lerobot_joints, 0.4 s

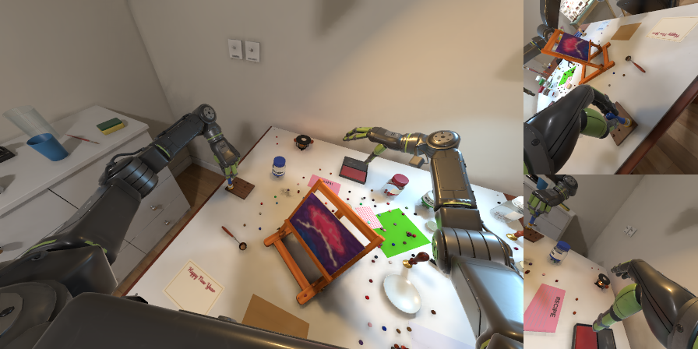R joints 54 28 -13 51 88 -73 -67, 660 -250 167, 28 41 -87, 48 73 50, 96, tips 15 -12 123, 21 106 124, 4 106 125, -13 107 122, -28 104 102. L joints 67 30 -57 53 97 -105 -105, 521 221 93, 1 0 -100, 60 80 0, 4, tips 15 -38 124, 24 -55 125, 5 -58 125, -10 -43 56, -22 -42 51. Torso joints 388. Base. Head 10 48. Camera 102 13 593, 66 12 -74, 17 -98 0
{"right_j1.pos": 54.1, "right_j2.pos": 27.9, "right_j3.pos": -13.2, "right_j4.pos": 51.1, "right_j5.pos": 87.8, "right_j6.pos": -72.9, "right_j7.pos": -66.9, "right_grip.pos": 100, "right_thumb_x.pos": 15.0, "right_thumb_y.pos": -12.0, "right_thumb_z.pos": 123.1, "right_index_x.pos": 21.1, "right_index_y.pos": 105.7, "right_index_z.pos": 124.2, "right_middle_x.pos": 3.9, "right_middle_y.pos": 106.2, "right_middle_z.pos": 125.3, "right_ring_x.pos": -12.5, "right_ring_y.pos": 106.7, "right_ring_z.pos": 121.6, "right_little_x.pos": -28.2, "right_little_y.pos": 104.4, "right_little_z.pos": 102.2, "left_j1.pos": 66.7, "left_j2.pos": 29.6, "left_j3.pos": -56.7, "left_j4.pos": 52.7, "left_j5.pos": 96.9, "left_j6.pos": -104.7, "left_j7.pos": -104.9, "left_grip.pos": 4, "left_thumb_x.pos": 15.5, "left_thumb_y.pos": -37.8, "left_thumb_z.pos": 123.8, "left_index_x.pos": 24.1, "left_index_y.pos": -55.1, "left_index_z.pos": 124.8, "left_middle_x.pos": 4.9, "left_middle_y.pos": -58.5, "left_middle_z.pos": 125.3, "left_ring_x.pos": -9.9, "left_ring_y.pos": -43.1, "left_ring_z.pos": 55.9, "left_little_x.pos": -22.1, "left_little_y.pos": -42.0, "left_little_z.pos": 50.7, "t1.pos": 388.1, "forward.pos": 0.0, "left.pos": 0.0, "turn_left.pos": 0.0, "pan.pos": 9.9, "tilt.pos": 48.0}

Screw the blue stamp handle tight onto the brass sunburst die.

{"right_j1.pos": 54.1, "right_j2.pos": 27.8, "right_j3.pos": -13.2, "right_j4.pos": 51.0, "right_j5.pos": 87.8, "right_j6.pos": -72.9, "right_j7.pos": -67.0, "right_grip.pos": 100, "right_thumb_x.pos": 14.9, "right_thumb_y.pos": -11.9, "right_thumb_z.pos": 123.1, "right_index_x.pos": 21.1, "right_index_y.pos": 105.6, "right_index_z.pos": 124.2, "right_middle_x.pos": 3.9, "right_middle_y.pos": 106.2, "right_middle_z.pos": 125.3, "right_ring_x.pos": -12.6, "right_ring_y.pos": 106.7, "right_ring_z.pos": 121.6, "right_little_x.pos": -28.2, "right_little_y.pos": 104.3, "right_little_z.pos": 102.2, "left_j1.pos": 66.3, "left_j2.pos": 29.7, "left_j3.pos": -56.9, "left_j4.pos": 53.0, "left_j5.pos": 96.5, "left_j6.pos": -104.4, "left_j7.pos": -104.8, "left_grip.pos": 6, "left_thumb_x.pos": 15.5, "left_thumb_y.pos": -35.6, "left_thumb_z.pos": 123.8, "left_index_x.pos": 24.0, "left_index_y.pos": -57.2, "left_index_z.pos": 124.8, "left_middle_x.pos": 4.8, "left_middle_y.pos": -60.5, "left_middle_z.pos": 125.3, "left_ring_x.pos": -10.1, "left_ring_y.pos": -43.0, "left_ring_z.pos": 55.1, "left_little_x.pos": -21.7, "left_little_y.pos": -42.0, "left_little_z.pos": 50.7, "t1.pos": 388.1, "forward.pos": 0.1, "left.pos": 0.0, "turn_left.pos": 0.0, "pan.pos": 9.9, "tilt.pos": 47.9}
